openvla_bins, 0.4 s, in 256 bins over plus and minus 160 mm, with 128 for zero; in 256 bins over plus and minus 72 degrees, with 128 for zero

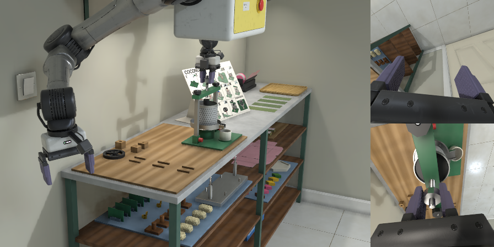R 94 -187 2053, -2 96 28, 90 14 -41, 27. L -281 117 1156, 5 94 33, -86 21 -46, 94. Base. Camera 668, 2 -96 -28

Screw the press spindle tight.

128 128 128 127 211 152 47 128 128 128 128 128 128 255 128 128 128
